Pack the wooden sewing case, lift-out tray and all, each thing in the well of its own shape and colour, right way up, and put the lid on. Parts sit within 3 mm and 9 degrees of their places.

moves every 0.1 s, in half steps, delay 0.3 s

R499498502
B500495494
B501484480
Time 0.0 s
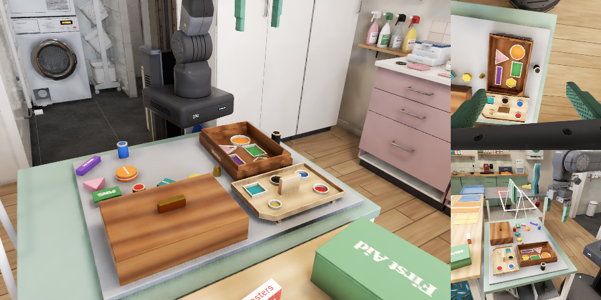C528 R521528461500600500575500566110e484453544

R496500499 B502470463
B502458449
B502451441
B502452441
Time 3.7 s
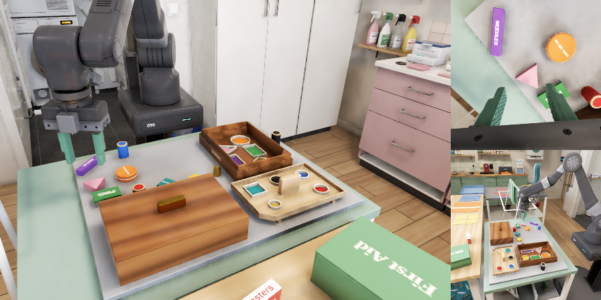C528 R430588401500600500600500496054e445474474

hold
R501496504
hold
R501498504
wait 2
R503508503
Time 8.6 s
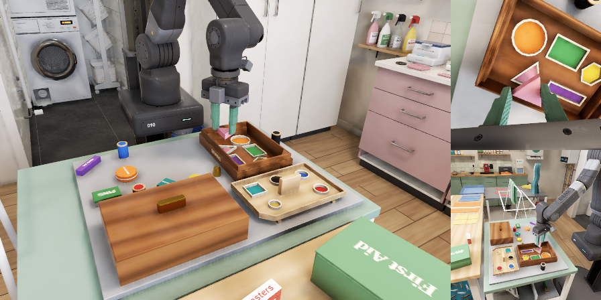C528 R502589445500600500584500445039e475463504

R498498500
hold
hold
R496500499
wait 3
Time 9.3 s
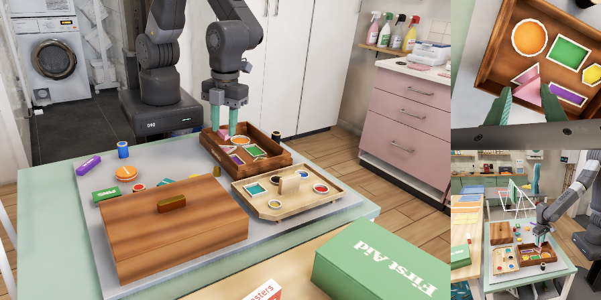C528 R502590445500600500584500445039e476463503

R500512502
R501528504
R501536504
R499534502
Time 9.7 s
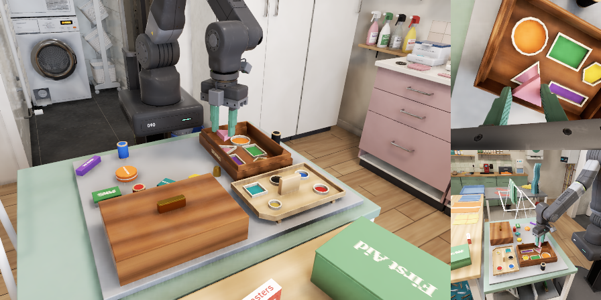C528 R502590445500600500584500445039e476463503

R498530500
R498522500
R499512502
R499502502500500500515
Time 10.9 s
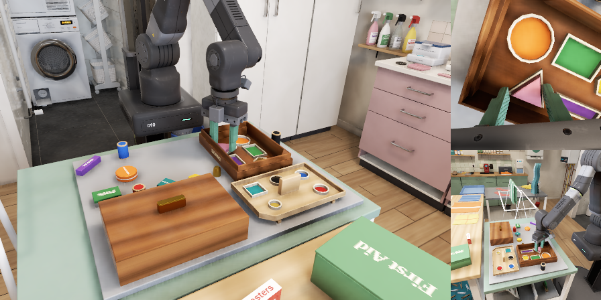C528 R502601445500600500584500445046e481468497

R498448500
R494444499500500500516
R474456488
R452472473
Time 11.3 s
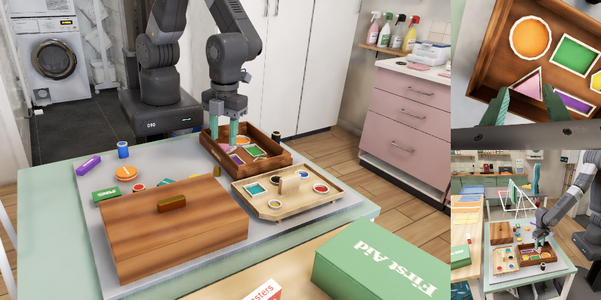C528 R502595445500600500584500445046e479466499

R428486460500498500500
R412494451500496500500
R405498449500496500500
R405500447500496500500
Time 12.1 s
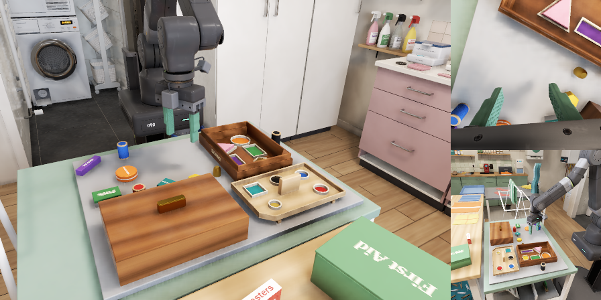C528 R474587429501600500585500448062e465463496

R417508456498498500500
R434512465500498500500
R460516479
R481520490
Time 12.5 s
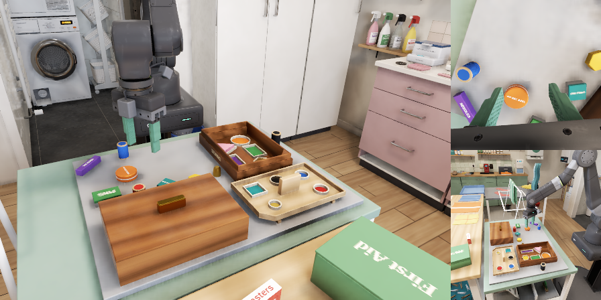C528 R456587419500600500587500451062e456466487

R494512499
hold
hold
hold
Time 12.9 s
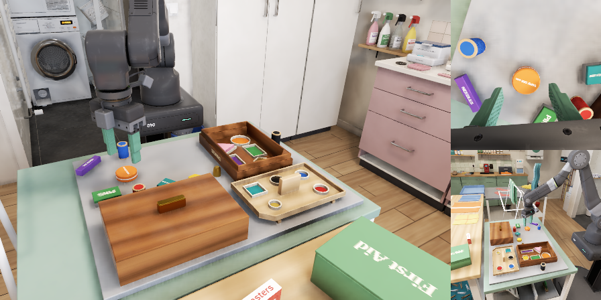C528 R446592413500600501587500452062e452470481

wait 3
R503500503
hold
hold
R500498502
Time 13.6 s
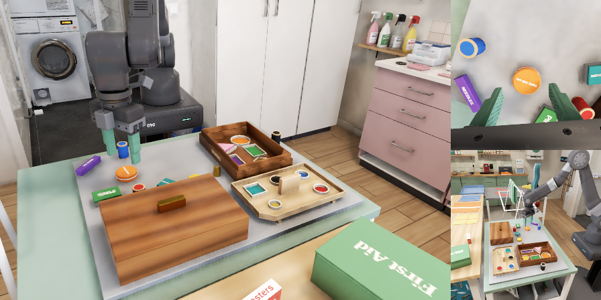C528 R446592413500600500587500451062e452470481

hold
R500504502
R500516502
R500528502
R500536502
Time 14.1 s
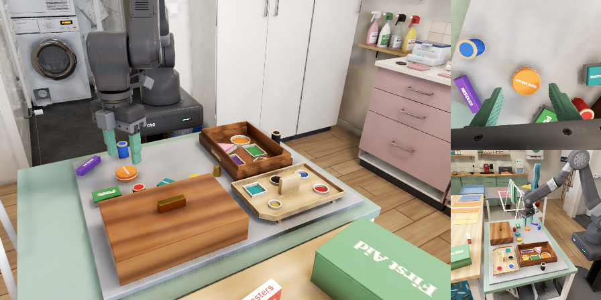C528 R446592413500600500587500451062e453470481

R500534502498498500500
R500526502
R500514502
R500506502
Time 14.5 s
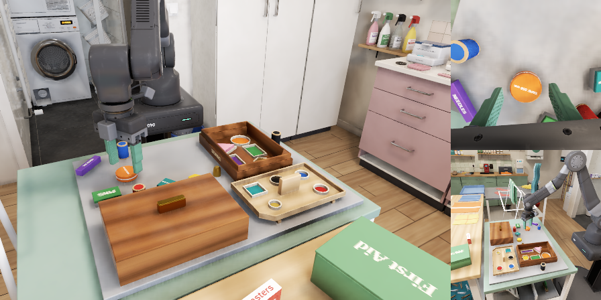C528 R446599413500600500588500452062e453473477

hold
hold
R500498502500500500478
hold
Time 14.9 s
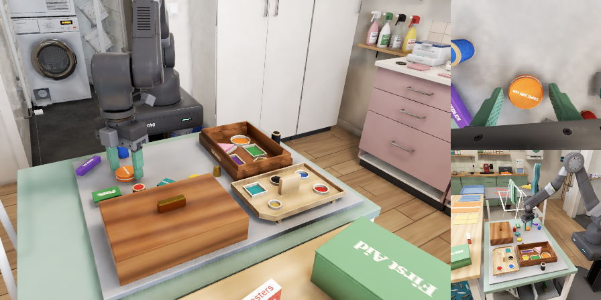C528 R446602413500600500588500452062e453474475

hold
hold
hold
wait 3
R501490504
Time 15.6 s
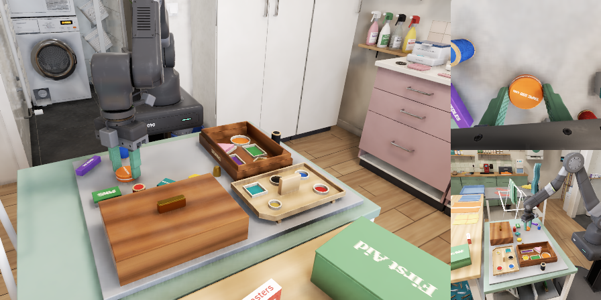C528 R447602413500600500588500452046e454474475

R503474503
R513458511
R532444523500498500500
R552442537500496500500
R569452547500494500500
R579468555500494500500
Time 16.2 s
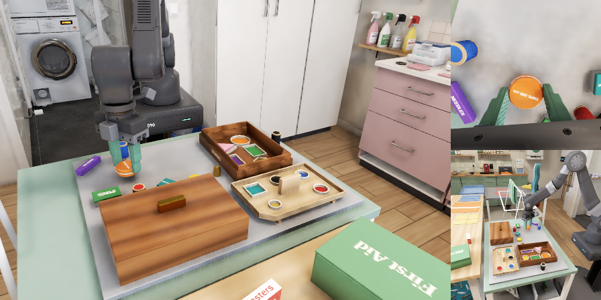C528 R448597414500600500588500452046e454472479

R584478556502494500500
R584486558502492500500
R584492558500492500500
R584496558500494498500
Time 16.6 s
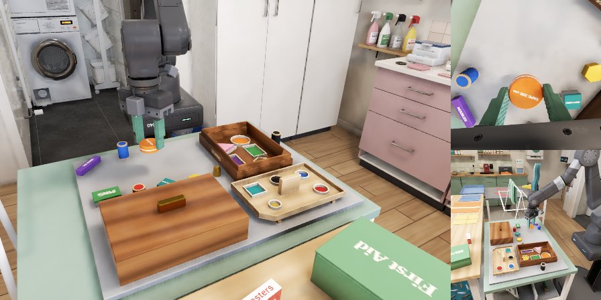C528 R462587423500600499590500456046e459465491

R584496558500494498500
R584498560500494500500
R586500559502492500500
R584502558501492498500
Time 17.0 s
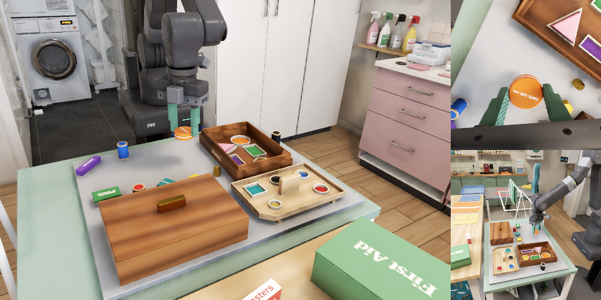C528 R480585435500600500592500460046e465461500

R581504554500494498500
R574508550500496498500
R564510544
R545514532502498500500
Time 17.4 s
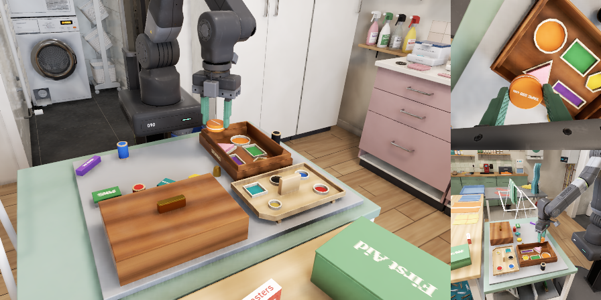C528 R499585448499600500594501465046e472460507

R523518517
R508516506
hold
hold
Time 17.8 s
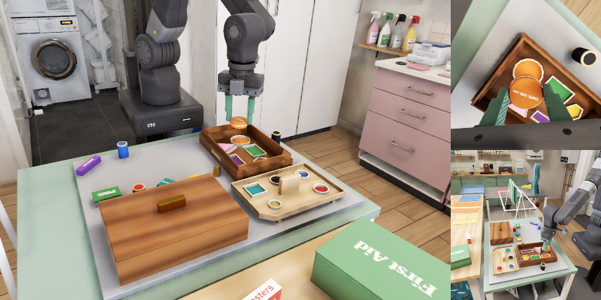C528 R513588458499600500595500468046e479461511

hold
hold
hold
R496500499
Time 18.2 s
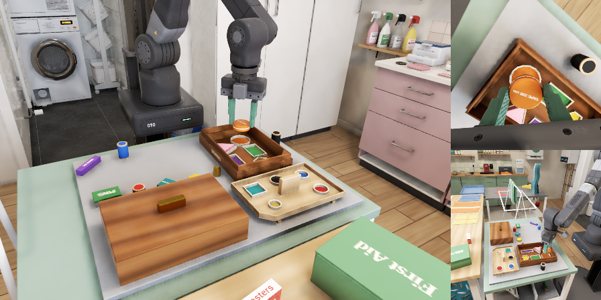C528 R514590458500600500595500468046e480462510

hold
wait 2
R499512502
R497528503
R498536500
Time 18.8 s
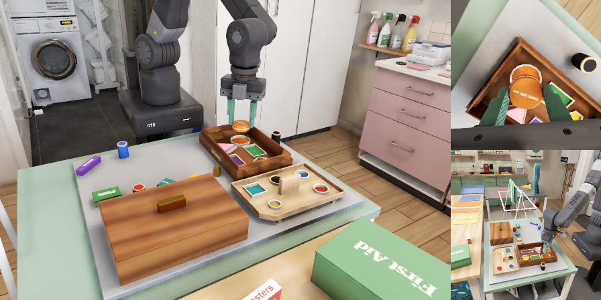C528 R514590458500600500595500468046e480462510

R498534500
R498528500
R498520500
R498510500
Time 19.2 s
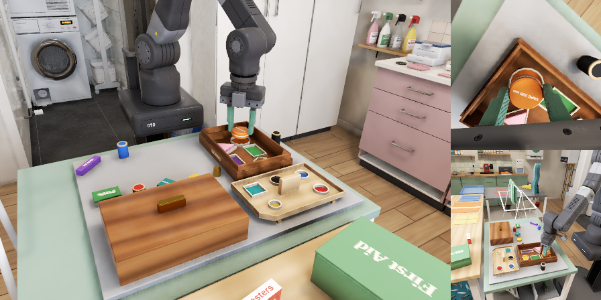C528 R514595458500600500595501468046e483464507

R499504502500500498514
R499502502500500498507
hold
hold
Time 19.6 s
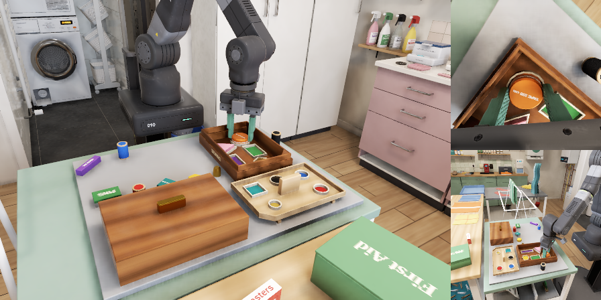C528 R514600458500600500595500468046e486466505

R498498500
hold
R498496500
R499482502
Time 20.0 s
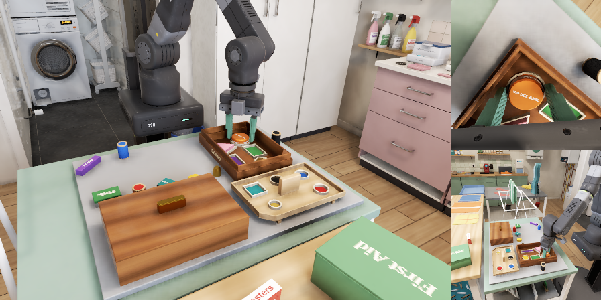C528 R514601458500600500595500468053e486466505

R498466500
R491450498
R478442493
R451448483
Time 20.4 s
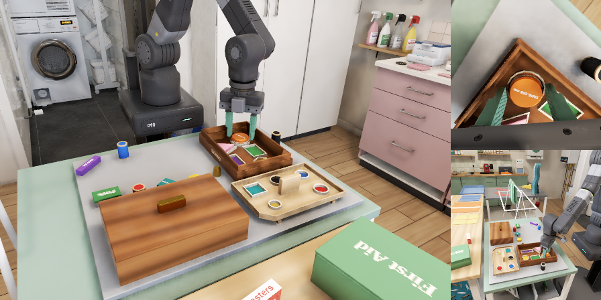C528 R514598458500600500595500468053e485466505

R425462473500498500477
R410476466
R403486466
R401492464499498502500
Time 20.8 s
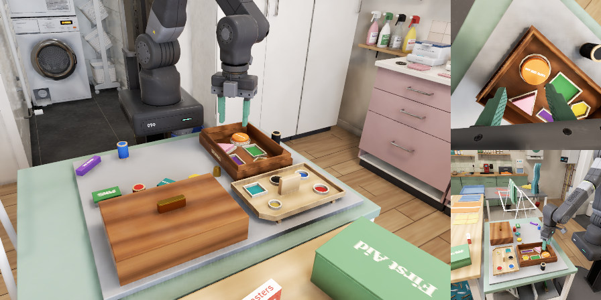C528 R508588456501600500595499468053e476461510

R403496464
R403498464
R403498464500498502500
R402500462
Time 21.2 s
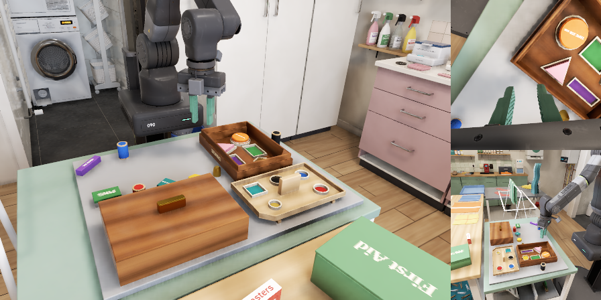C528 R485584447501600500595499469030e466458508

R402500462498498500500
R401502464498498500500
R403502464
R402504462500498502500
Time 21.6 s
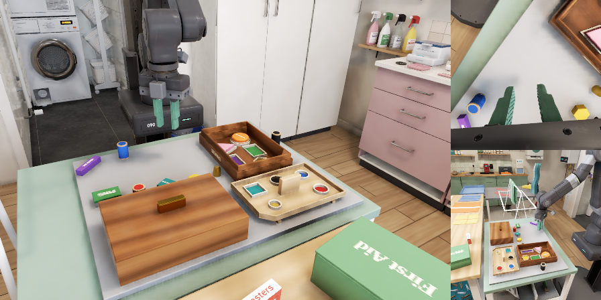C528 R464584439500600500596500471030e459459503

R403504464
R405508465499498502500
R409510464499498502500
R421516470
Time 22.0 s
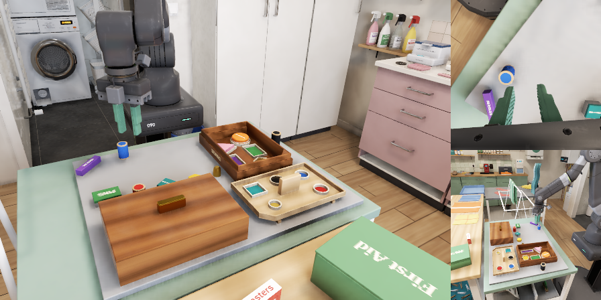C528 R443585430501600500596499472030e451461497

R439520478
R464522488
R485522496
R496514501
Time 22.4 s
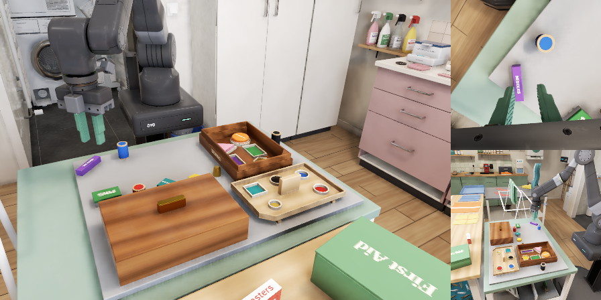C528 R424588423500600500596500473030e443465489

hold
hold
hold
hold
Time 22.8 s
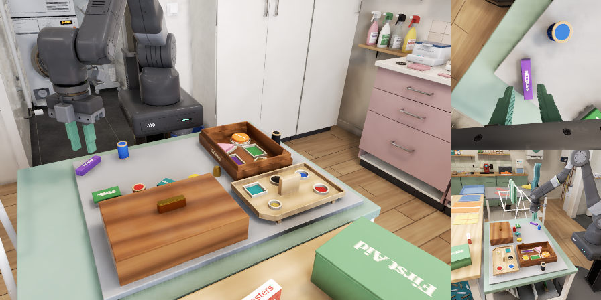C528 R421592421500600500596500473030e440467484

R503498503
hold
R503498503
hold
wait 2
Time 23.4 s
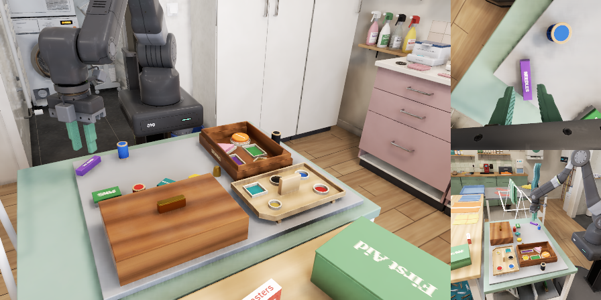C528 R421592422500600500596500473030e440467484

R500510502
R502524501500502498500
R502534500
R500536500500502500500
R500532502
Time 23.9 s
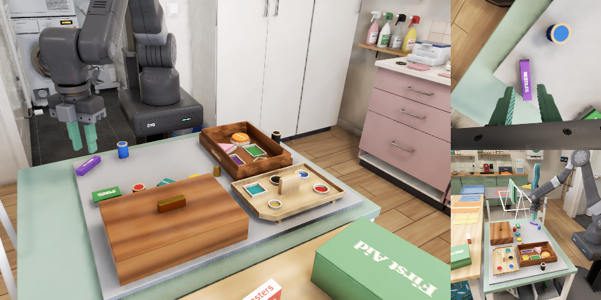C528 R421593422500600500596500473030e440468484

R501522504
R500510502
R500502502
hold
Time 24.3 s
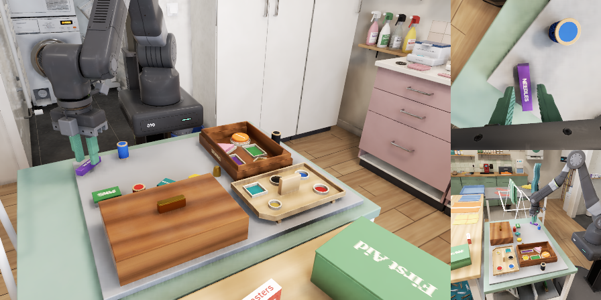C528 R421600421500600500596500472030e440471479

R501498504500500500479
hold
hold
hold
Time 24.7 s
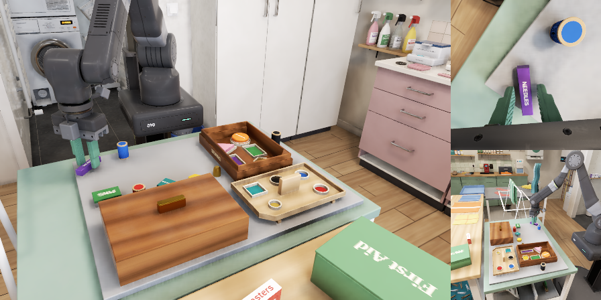C528 R421602421500600500596500472030e440472478

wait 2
R500496502500500500494
R500482502500500500504
R504464501
R519444504498496500500
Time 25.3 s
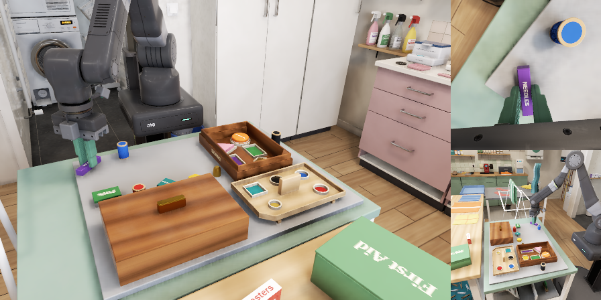C528 R421602422500600500596500472015e440472478

R538432505500492500500
R565438507500484500500
R586452508500478500500
R599468509500474500500
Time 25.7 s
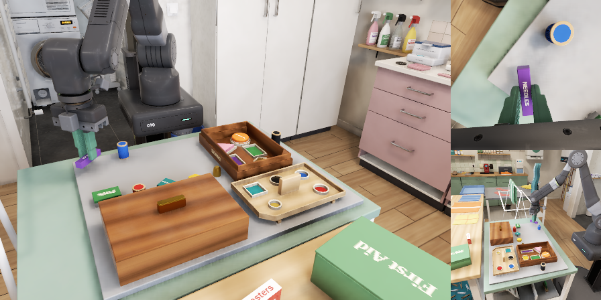C528 R423595421500600500596500473015e441468482

R601480508500474500500
R603488508500474500500
R603492508500474498500
R603494508500474498500
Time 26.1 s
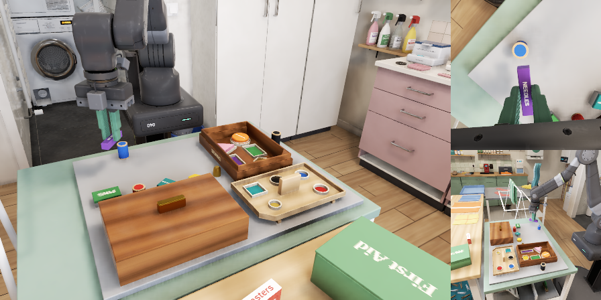C528 R440584423500600500599500488015e449463491

R603496508500474498500
R605500507500472500500
R603502508500472500500
R603502508500474498500
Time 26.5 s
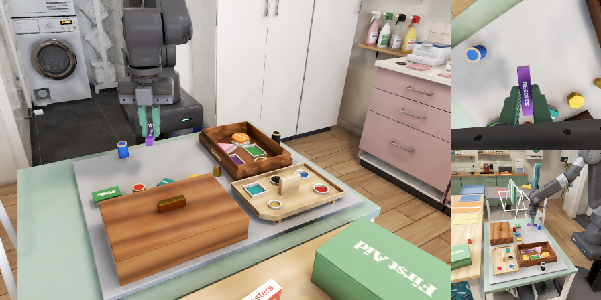C528 R463582424500600500600500507015e458463494

R603502508500474498500
R601506508502474500500
R596510507502478500500
R582516507500484498500
